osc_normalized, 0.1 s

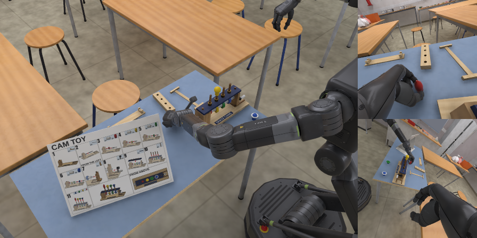R 530 -307 1054, -8 3 -100, 38 93 0, 24, tips 15 27 124, 24 66 126, 6 66 126, -10 40 66, -22 40 60. L 612 327 754, 10 -41 -91, -97 -23 0, 6, tips 16 -31 124, 16 -60 125, 6 -44 70, -10 -40 61, -21 -40 56. Base. Camera -193 1036 1878, 52 -47 -72, -67 -74 0

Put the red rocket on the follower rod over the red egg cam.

[0.000, 0.000, 0.000, 0.000, 0.000, 0.000, 0.49, 0.000, 0.000, 0.000, 0.000, 0.000, 0.000, 0.000, 0.000, 0.000, 0.000, 0.000, 0.000, 0.000, 0.000, 0.000, 0.003, -0.001, 0.024, 0.000, 0.000, 0.000, 1.00, 0.000, 0.000, 0.000, 0.000, 0.006, 0.000, 0.000, 0.000, -0.007, 0.000, 0.000, -0.007, -0.003, 0.001, -0.010, 0.000, 0.000, 0.000]
